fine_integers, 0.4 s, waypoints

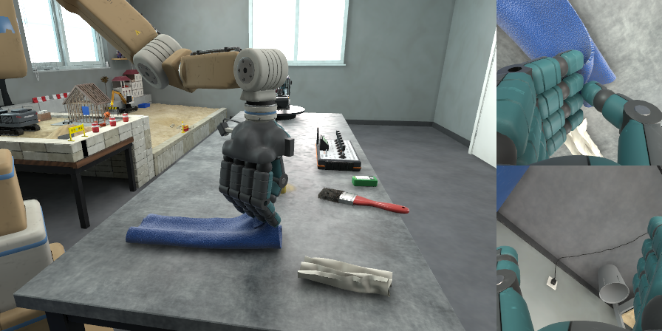R 662 -241 178, 0 0 -100, 0 100 0, 156, tips 0 -96 181, 43 93 184, 14 93 184, -14 93 184, -43 93 184. L 534 497 81, 0 0 -100, -20 98 0, 0, tips 0 17 179, 43 -6 183, 14 -6 183, -14 -6 183, -43 -6 183. Camera 1003 144 368, -78 54 -32, 57 82 0
66190,-24111,17810,11,-31392,44,15640,0,-9582,18063,4273,9286,18367,1424,9286,18367,-1424,9286,18367,-4273,9286,18367,53435,49691,8137,3233,-31238,-6,0,0,1677,17946,4273,-557,18308,1424,-562,18311,-1424,-561,18310,-4273,-553,18306

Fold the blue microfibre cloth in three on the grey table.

66191,-24121,17801,10,-31393,21,15640,0,-9581,18064,4273,9284,18368,1424,9284,18368,-1425,9284,18368,-4273,9284,18368,52995,51111,5039,31,-31419,-52,0,0,-196,17113,4273,228,17969,1424,228,17970,-1424,228,17970,-4273,229,17969
